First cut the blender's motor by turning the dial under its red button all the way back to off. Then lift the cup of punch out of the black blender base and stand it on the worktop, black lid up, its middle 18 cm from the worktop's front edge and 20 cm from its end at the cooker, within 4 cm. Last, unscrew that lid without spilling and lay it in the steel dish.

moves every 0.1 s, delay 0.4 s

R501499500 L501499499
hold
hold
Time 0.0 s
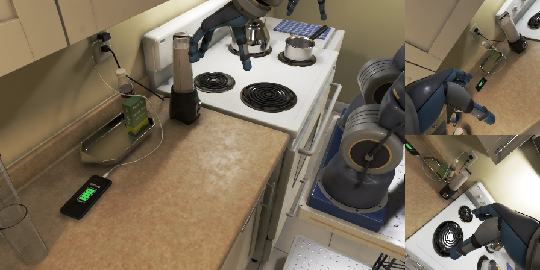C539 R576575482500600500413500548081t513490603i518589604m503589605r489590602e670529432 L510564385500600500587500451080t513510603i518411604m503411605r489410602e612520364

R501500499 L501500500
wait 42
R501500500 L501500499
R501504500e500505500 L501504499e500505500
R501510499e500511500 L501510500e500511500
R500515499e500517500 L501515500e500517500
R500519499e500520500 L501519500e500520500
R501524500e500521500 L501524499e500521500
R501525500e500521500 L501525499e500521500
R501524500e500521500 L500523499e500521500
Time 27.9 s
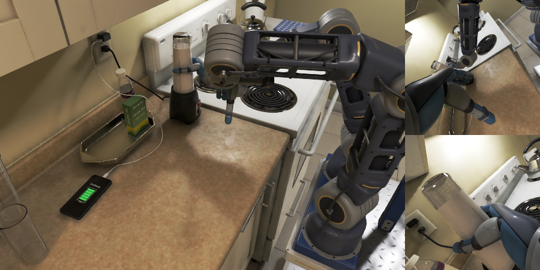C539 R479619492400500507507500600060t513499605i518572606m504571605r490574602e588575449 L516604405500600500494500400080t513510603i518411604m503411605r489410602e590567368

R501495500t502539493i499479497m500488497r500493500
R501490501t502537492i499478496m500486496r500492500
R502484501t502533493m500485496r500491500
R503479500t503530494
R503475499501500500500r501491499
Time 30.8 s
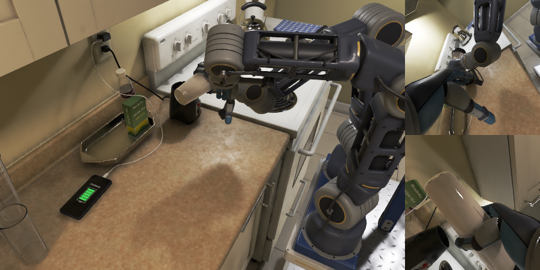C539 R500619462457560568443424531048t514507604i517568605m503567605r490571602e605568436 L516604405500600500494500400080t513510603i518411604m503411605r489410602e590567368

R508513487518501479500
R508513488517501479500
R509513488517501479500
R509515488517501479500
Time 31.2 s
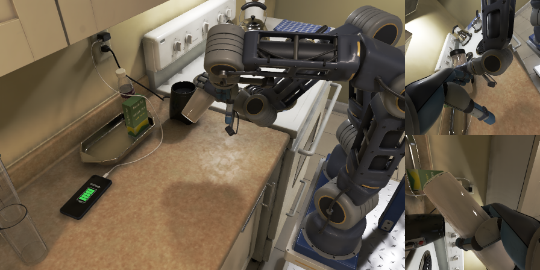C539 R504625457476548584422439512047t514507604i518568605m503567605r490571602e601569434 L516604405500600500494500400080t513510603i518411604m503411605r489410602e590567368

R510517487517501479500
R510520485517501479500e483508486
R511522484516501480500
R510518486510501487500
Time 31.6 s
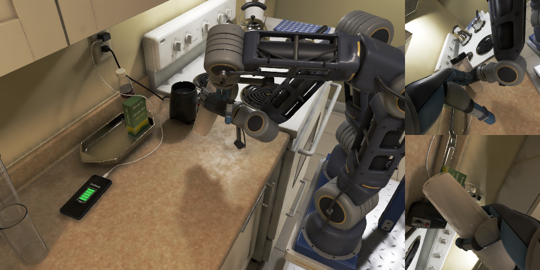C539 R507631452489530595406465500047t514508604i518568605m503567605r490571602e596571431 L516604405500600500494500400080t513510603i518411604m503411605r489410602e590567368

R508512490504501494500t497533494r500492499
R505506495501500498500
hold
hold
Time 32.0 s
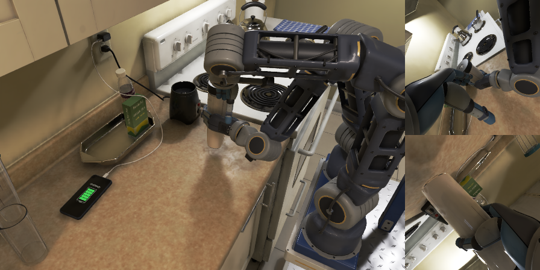C539 R512639446496506600400496496047t513508604i518568605m503567605r490571602e588575426 L516604405500600500494500400080t513510603i518411604m503411605r489410602e590567368

hold
R501498499498500500500
R501500499495500500500
R501502499493500500500
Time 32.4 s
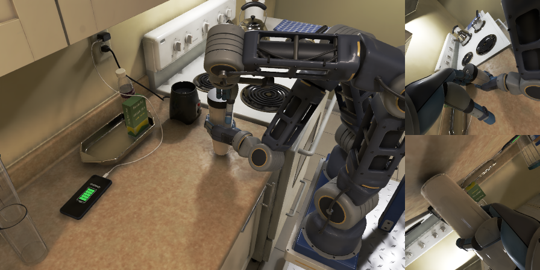C539 R514643444497502600400502497047t512508604i518568605m503567605r490571602e585576424 L516604405500600500494500400080t513510603i518411604m503411605r489410602e590567368

R502503500493501500500
R501503500495500500500
R501503500
R501503500
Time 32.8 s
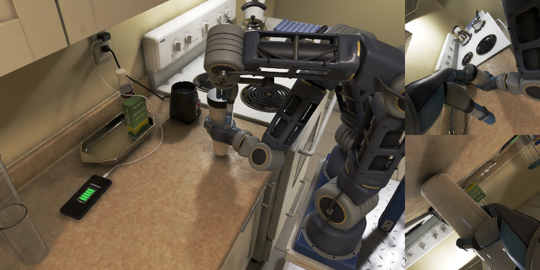C539 R514644443497505600400502497047t512508604i518568605m503567605r490571602e586576424 L516604405500600500494500400080t513510603i518411604m503411605r489410602e590567368

R501498500
Rt502532494m501487496
hold
hold
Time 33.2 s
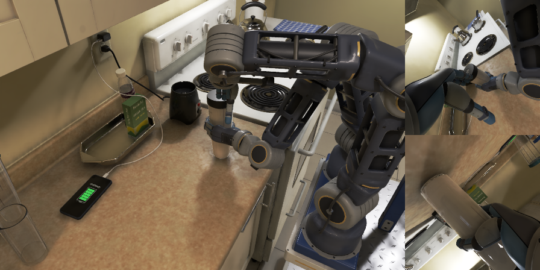C539 R514646443497511599400501497047t511508604i518568605m503567605r490571602e587575425 L516604405500600500494500400080t513510603i518411604m503411605r489410602e590567368

hold
hold
hold
Lt500502500i500497499m500499500
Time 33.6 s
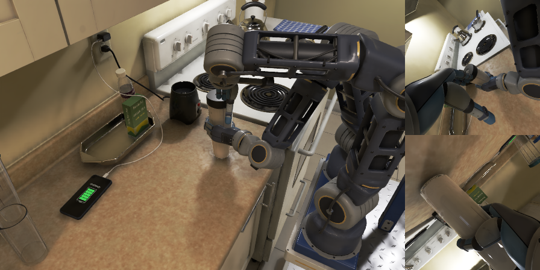C539 R514646443497512599400502497047t511508604i518568605m503567605r490571602e587575425 L516604405500600500494500400080t513510603i518411604m503411605r489410602e590567368

Lt500508496i500491495m500494497r500497499
Lt499514492i500486492m500490494r500492496
Lt498517489i500483488m500483489r500484489
Rt502532494 Lt500514489m500487491r500483487
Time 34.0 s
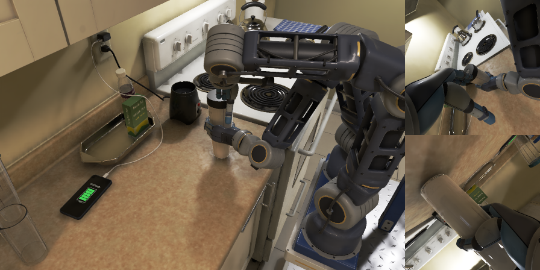C539 R514646443497512599400502497047t512508604i518568605m503567605r490571602e587575425 L516604405500600500494500400080t513510603i518411604m503411605r489410602e590567368

Li500491491m500491493
Li500495495m500494495r500493494
hold
R501499500500500501500t501528496i499483498m501489497r500493499 L501499501t500499501i500504503m500503503r500503503
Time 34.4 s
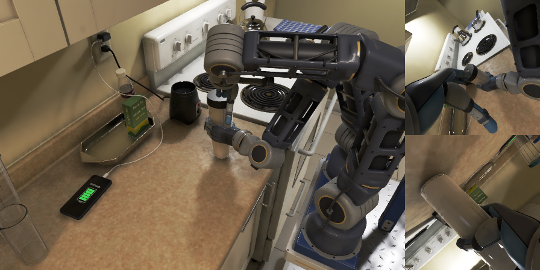C539 R514646443497512599400502497047t512508604i518568605m503567605r490571602e587575425 L516604405500600500494500400080t512523597i518399599m503401600r489402598e590567368

Rt500512500i500493500m500495499r500497500 L501499511500502500500t500492507i500511508m500505504r500510508
Rt500499500i500501500m500501500r500501500 L501500525500505500500t500490508i500506504m500506504r500510508
Rt500498500i500503500m500503500r500503500 L502500538500509500500t500493506i500505504m500506504r500505504
Rt500497500i500504500m500505500r500505500 L502500547500513500500t501500500i500503502m500505504r500503502
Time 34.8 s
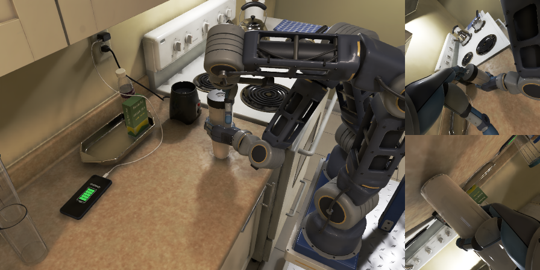C539 R514646443497511599400502497047t512508604i518568605m503567605r490571602e587575425 L516604405500600500494500400080t512531589i518390590m503390592r489390588e590567368

Rt500488500i500514500m500516500r500514500 L503501551500513500500m500504503r500501501
Rt500483499i499517500m500520500r500516500 L506503551500512500500t500500499
R501494497501496500500t500483497i499512500m500515500r500511500 L505511539501508501500t500497502
R502488493503491501500t500489496i499505500 L503520524501504501500t500498502i500501501m500502501
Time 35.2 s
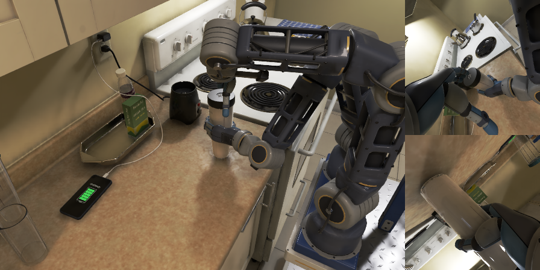C539 R514646443497511599400501497052t513505604i518571605m503568605r490573602e587575425 L516604415501600500487500401080t512523596i518398596m503396596r489399595e587567373

R503483490505485502500m500501500 L502525511t500501500m500501500
R504481490506480502500t500501500 L502526503500500500500t500497501m500501500
R505486493506480502500t501506503 L502521500t500499501m500499500
R504493497505485502500 L501516499i500499500m500499500
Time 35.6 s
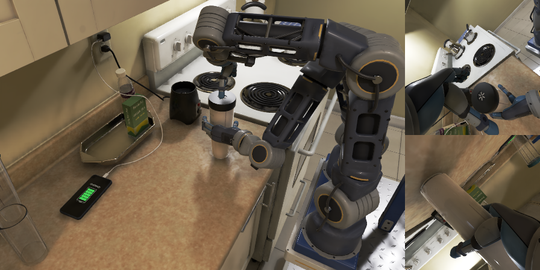C539 R514645443494511599400501494081t513489603i518587605m503587606r489588602e588575425 L517607435500600500470500405080t513523596i518401598m503400599r489400596e582567384

R502497499503492501500t501505503 L500509499
Rt499503501
R501499499500499500500
hold
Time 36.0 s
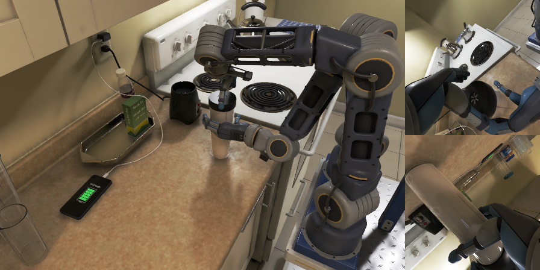C539 R514638439469502595405500469081t513486601i517586605m503588605r489588602e598571428 L517618438500600500469500405080t513521598i518401599m503401599r489400596e581567385

Rt499504501i500498500m500497500r500496500 Lt500498501i500506503m500504503r500504502
Rt500507501i500497500m500496500r500494500 Lt500494502i500508504m500505503r500506503
Rm500496500 Li500508504m500506503r500505503
Rt500502500i501504499m500495500r500494500 Lt500496502i500506503m500506503r500504503
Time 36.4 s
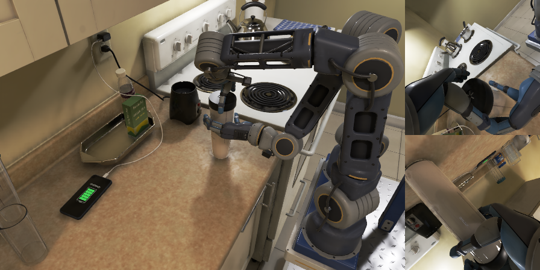C539 R514637439461500592408500461081t513491604i517586605m503588605r489588602e599570429 L517620438500600500469500405080t513521598i518400598m503400600r489400596e581567385

Rt500498500m500495500r500494500 Li500504503m500505503r500504503
Rr500494500 Li500504502m500505502r500505503
Rm500495500r500494500 Lt500498501i500504502m500505501r500506502
R501499500m500495500r500499500 L501500500t500495502i500505501m500505500r500506501
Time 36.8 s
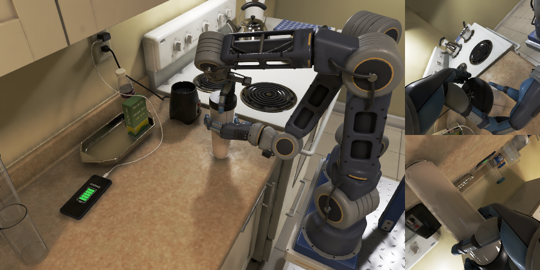C539 R514637439461500592408500461075t513496605i517583606m503585605r489583602e599570429 L517620438500600500469500405080t513517600i518407602m503405602r490405599e581567385

Rm500495500 Lt500495502i500505500m500506500r500505500
Rm500499500 Lt500496502i500504500m500506500r500504500
Rt500513503i499493502m500498500r500498500 Lt500500501i500505500m500506500r500504500
Rt501529502i499485503m500493499r500497500 Lt500501499i500505500m500506500r500504500
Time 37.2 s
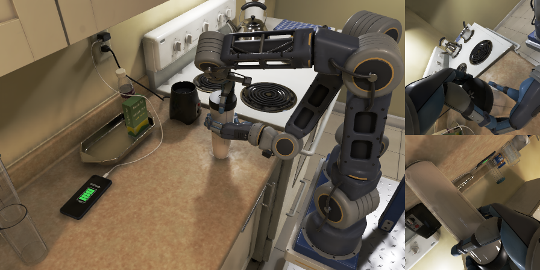C539 R514637439461500592408500461077t513493604i518587605m503579605r490577602e599570429 L517620438500600500469500405080t513515601i517413605m503411605r490410602e581567385

Rt502543499i499477503m500488499r500495500 Li500505500m500505500r500504500
Rm500486498r500493501 Li500502500m500501500r500504500
Rt501536497i500482502m500484498r500490500 Lt501481506i500505501m500503500r500507500
Lt501466507i500513501m500507500
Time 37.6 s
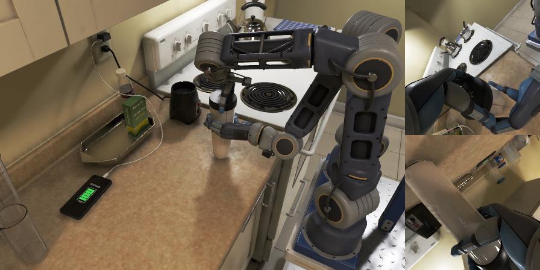C539 R514637439461500592408500461075t513494605i518586605m503577605r489577602e599570429 L517621438500600500469500405080t513512603i517418605m503418605r490416602e581567385

Rr501491500 Lt502453505i500522500m500512500r500505500
Rm501486498 Li499523499m500513499r500506500
Lt500460502m500515499r500507500
Lt500463501i499524499m500516499r501508500
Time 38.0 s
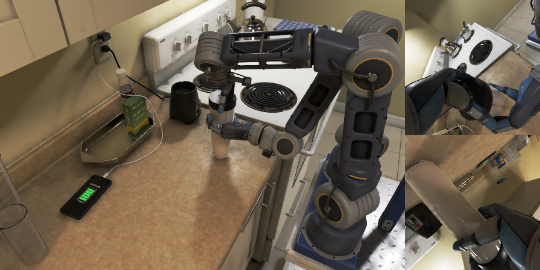C539 R514637439461500592408500461065t513501606i517580607m503577605r489578602e600570429 L517620438500600500469500405080t512516600i517421605m503419605r490421602e581567385

Lr501509500
hold
L501502500501498500500
L501503500501495500500
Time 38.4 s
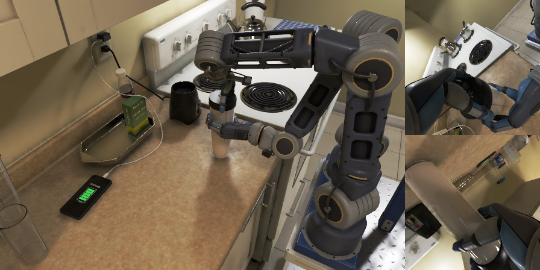C539 R514637439461500592408500461065t513500606i518580607m503576606r490576602e600570429 L517620438500600499469499405072t513505605i518422606m503419605r489421602e581567385

L501503501500492500500
L501504501500490500500
Rt499537497i499483501 L501504501500488500500
L500504502500486500500t506463501i497521498
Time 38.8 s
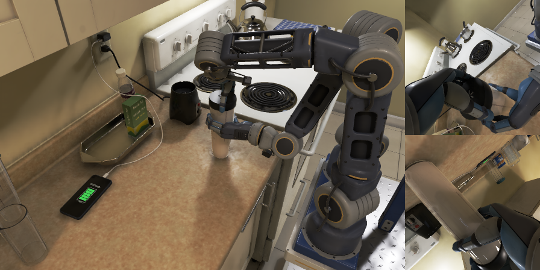C539 R514637439461500592408500461065t513500606i518580607m504576606r490576602e600570429 L517620438500600500470500405071t513506604i519424606m503420605r489422602e581567385

L499503502500483500500t510463502
L499503501500482501500t513463502
L498504501500480501500t515463502
R502499500 L498503500500479500500t515463502
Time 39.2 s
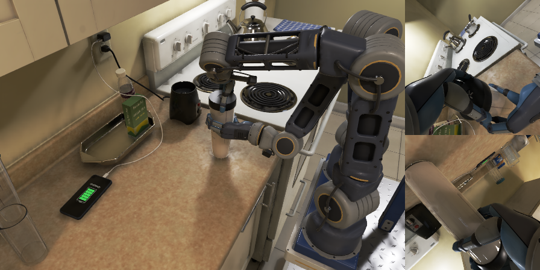C539 R514637439460500592408500460065t513500606i518579607m504576606r490577602e600570429 L517620438501600500482500402071t507506604i520425606m504420605r490421602e583567382

L498503499500478500500t517463502
L498503499499478501500
L498504499499477501500t518464501i496520498
L498504499500477500500
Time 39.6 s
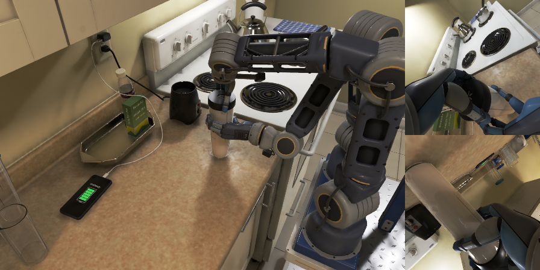C539 R514637438459499591409500459064t513501606i518578607m504577605r490577602e600570429 L517620439500600501504501400070t505506603i520426606m505421605r491421602e587566376

L499504499500478500500
L500504499500480500500t500466501i498523499m500514499r501508500
L501504499500486500500t495467501r501508500
Lt493467501m501514499
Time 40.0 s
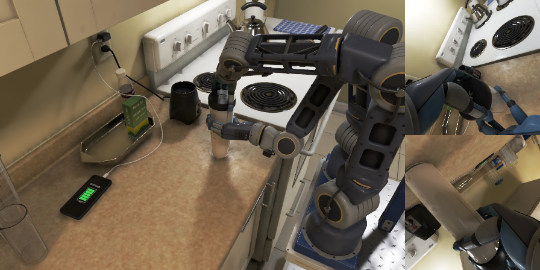C539 R514637438459499591409500459064t513501606i518578607m504578605r490578602e600570429 L516620440500600500531500405070t514505604i519424606m504420605r490422602e590567372

Lt491467501m502514499r502508500
Rt499535497i500486501m500484498r500491500 L501505498t490467501
Lt490467501
L500503498499494500500t489467501
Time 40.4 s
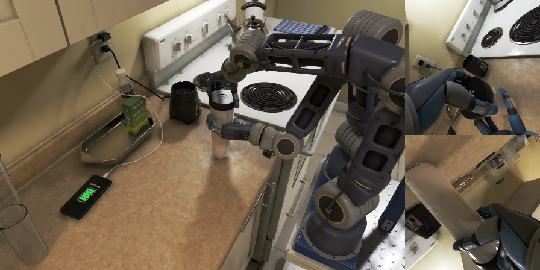C539 R514637438461500592408500461064t513501606i517578607m504577605r490577602e600570429 L516620440500600501555501416069t524503605i517423606m502421605r489424602e593567370

L500501498499488500500
L499500498500481500500t491466501r502509500
L498500498500474500500
L498500498500469500500
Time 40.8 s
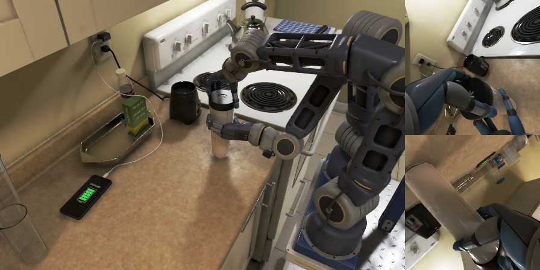C539 R514637438461500592408500461064t513501606i518578607m503577605r489577602e599570429 L516620440500600501556500417070t519505605i517423606m503421605r489423602e593567370

L498501497500465500500
L497501496499462500500t496466501i499522498r502509500
L497501496499461500500
L497501495499462500500
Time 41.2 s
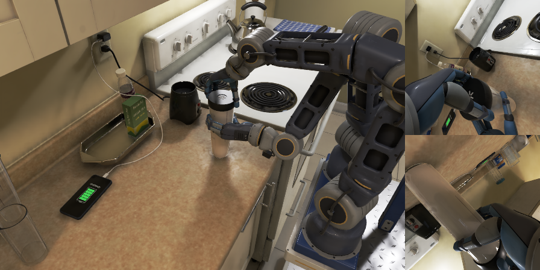C539 R514637438461500592408500461064t512501606i518578607m503577605r489578602e599570429 L515620441501600500576500434071t512506604i517424606m503420606r489422602e596567370

L497501495499462500500
L498501494499461500500
L499501494499462500500
L499501494499463499500t498467501
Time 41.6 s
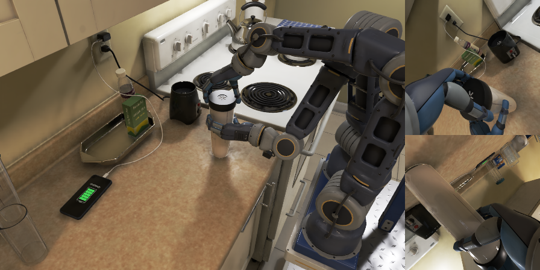C539 R514637438461499592408500461064t512501606i518578607m503577605r489578602e599570429 L514620440500600501598500482071t512506604i518424606m504420606r490422602e596566375

L500501494499464500500
L501501494499469500500
L501501495499476500500
L501501496499485500500
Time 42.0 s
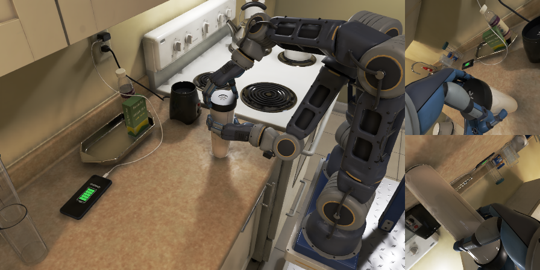C539 R514637438461499592408500461064t512501606i518578607m503577605r489577602e599570429 L513619439500600501593500537071t511506604i519425606m504421606r490422602e589566383

hold
hold
Rt499535497i500488501m501485499 L501499499500500500500
hold
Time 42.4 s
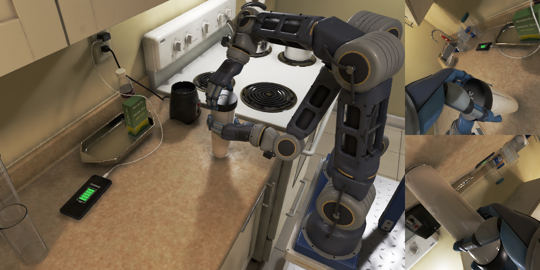C539 R514637438461499592408500461064t512501606i518577607m503577605r489577602e600570429 L512619438500600501568499573070t512507604i519425606m504422606r490423603e580568390

hold
L502499498t498467502i497520499m500513499
L501499499500500500500
hold
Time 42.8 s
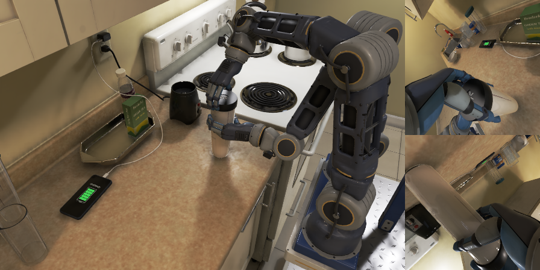C539 R514637438461499592408500461064t512501606i518577607m503577605r489577602e600570429 L512619439500600501565499576070t512507604i519425606m504422606r490423603e579568391

hold
L502499498
hold
Lt499482503i498511500m500507500r501504500
